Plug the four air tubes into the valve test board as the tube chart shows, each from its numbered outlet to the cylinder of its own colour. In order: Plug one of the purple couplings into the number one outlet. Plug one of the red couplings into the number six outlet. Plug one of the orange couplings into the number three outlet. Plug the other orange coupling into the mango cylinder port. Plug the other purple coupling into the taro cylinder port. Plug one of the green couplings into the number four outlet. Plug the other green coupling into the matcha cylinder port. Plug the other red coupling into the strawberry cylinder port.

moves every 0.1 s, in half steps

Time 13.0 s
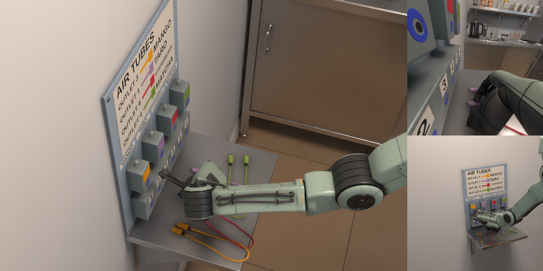C550 R496820478462588530562500578001t523540628i526567630m508554577r486551569e585753434

R517444485496496500500t501513495i502489495
R524442477495496498500t501515493i502487493
R528442471495494498500t502518490i502484490
R531444455495492503500t502521488i500482488
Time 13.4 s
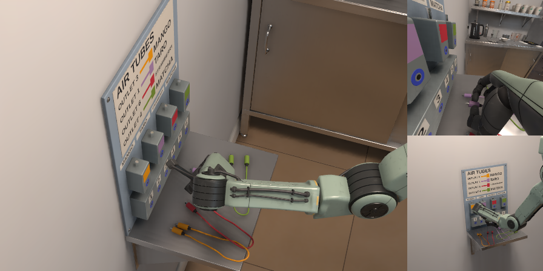C550 R500808475462589526560503580001t522540629i529566630m508554576r486551568e594759433

R532448438492490506500t503523487i500481487m500500499
R507466428491488504500i504479486r500501499
R472490425488488499500
R441510435488490495500
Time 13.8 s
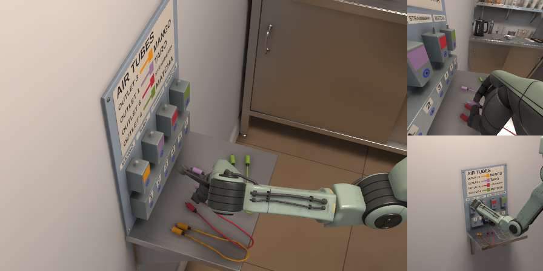C550 R502799458457589515552510585000t522541628i525566630m508554576r486552567e598762429

R424522455488490493500
R426524472488490493500
R434520484489492496500
R448514494493494499500
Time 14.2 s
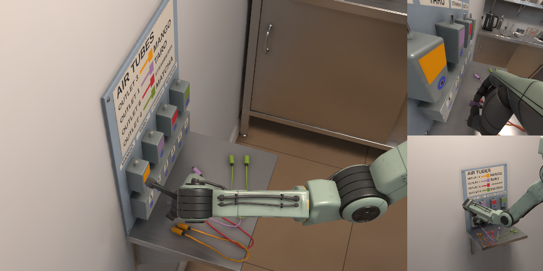C550 R486805451461592505547515587000t522541628i525566630m508554575r486552567e583750427

R461508502495494498500
R475504503496496500500
R487502504
Rt503520489i504481487
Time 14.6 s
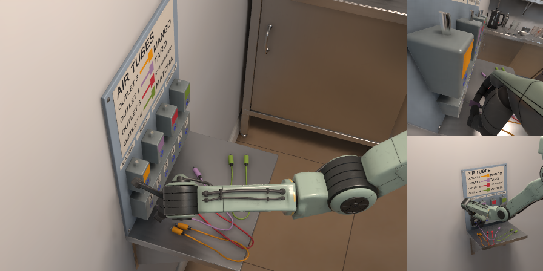C550 R480806451462592502545517588000t522541628i525566630m508554575r486552567e578745428

Rt503516492i504484490m500500499r500500499
Rt502512495i502488493m500501498r500501498
Rt501510495i502490494m500500499r500500499
hold
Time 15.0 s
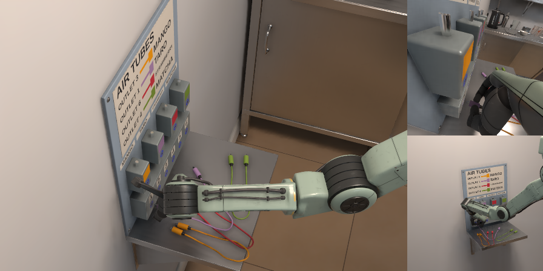C550 R480806451461592502545517588001t523541629i525566630m508555574r486553566e578745428

R500500500500496500500t501510495m500499501r500499501
R499500503500490500500
R499502503499488498500
R498502501499492498500
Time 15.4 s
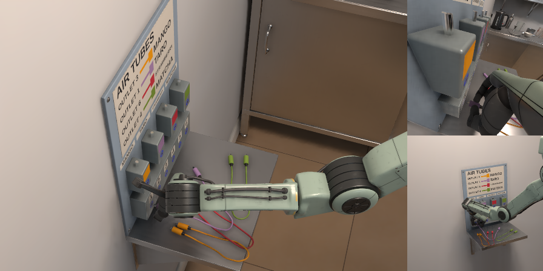C550 R480806451462592499540517590000t522541629i525566630m508554575r486552567e579746428

hold
hold
hold
R501498502500500504500
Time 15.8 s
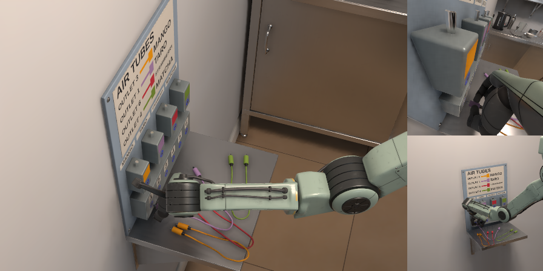C550 R480806451462592499538517591000t522541629i525566630m508554575r486552567e579746428

R501498502502500508500
R496500502
R494500501
R493500504
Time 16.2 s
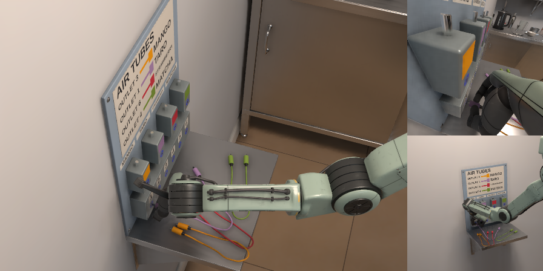C550 R479806451459591499538518591000t522541629i525566630m508554575r486552567e580747428

R493498504
R495498503
R495498503t502511495i503488493m500500501
R492498502t502514494i503486492
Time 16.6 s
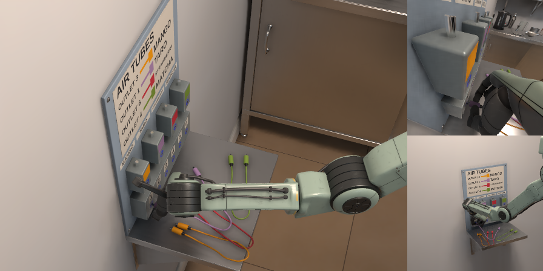C550 R478806452459591500538518591000t522541629i528566631m508554575r486552567e579746428

R490498503t502516492i502484489
R492496502501500502500t504518491i501482488
Rt505520489i504480486
Rt505523488i504478484
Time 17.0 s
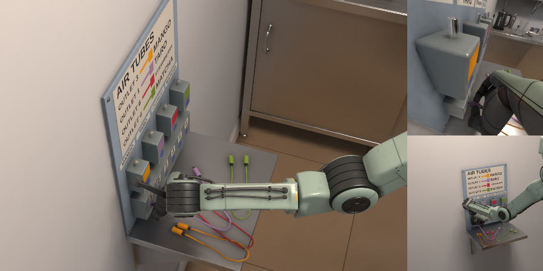C550 R478806452458591500538517591000t521541628i525566631m508554576r486552567e579746428

hold
hold
R495500503
R492500502
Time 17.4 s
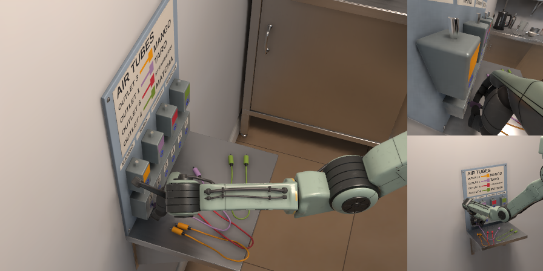C550 R477806452458591500538517591000t521541628i525567631m508554576r486552567e579746428

R490500503
R488500504
R487500504
R485498505
